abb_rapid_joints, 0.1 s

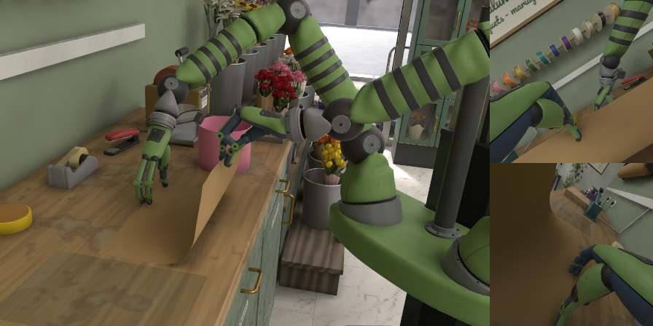R joints 20 18 5 103 19 33 -76, 620 -360 914, 3 -2 -100, 76 64 1, 86, tips 15 -10 143, 23 91 143, 6 92 144. L joints -34 19 1 119 -23 -19 3, 562 -141 1071, 40 -46 -79, -52 60 -61, 0, tips 16 -29 146, 15 -43 144, 6 -36 76. Torso joints 360. Camera 1045 641 1426, -52 -77 -37, -84 54 6
T_ROB_R: MoveAbsJ [20.1,18.1,4.9,103.1,19.2,33.4,-75.6], vmax, fine, tool0;
T_ROB_R: g_MoveTo 86.1;
T_ROB_R: Set_thumb [14.7,-9.8,142.8];
T_ROB_R: Set_index [23.2,90.9,143.5];
T_ROB_R: Set_middle [6.3,91.7,143.7];
T_ROB_L: MoveAbsJ [-33.9,19.1,0.6,119.0,-23.2,-19.5,2.6], vmax, fine, tool0;
T_ROB_L: g_MoveTo 0.0;
T_ROB_L: Set_thumb [15.8,-28.7,146.3];
T_ROB_L: Set_index [14.9,-43.2,144.2];
T_ROB_L: Set_middle [6.4,-35.6,76.4];
Set_torso [359.8];

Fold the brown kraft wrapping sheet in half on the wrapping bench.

T_ROB_R: MoveAbsJ [20.1,18.2,4.9,103.2,19.2,33.3,-75.6], vmax, fine, tool0;
T_ROB_R: g_MoveTo 85.4;
T_ROB_R: Set_thumb [15.0,-9.8,142.7];
T_ROB_R: Set_index [23.3,90.5,143.7];
T_ROB_R: Set_middle [6.8,91.3,143.8];
T_ROB_L: MoveAbsJ [-32.6,24.4,5.5,105.6,-25.9,0.6,5.9], vmax, fine, tool0;
T_ROB_L: Set_thumb [15.3,-41.8,145.5];
T_ROB_L: Set_index [17.3,-29.5,137.5];
T_ROB_L: Set_middle [6.8,-35.4,73.0];
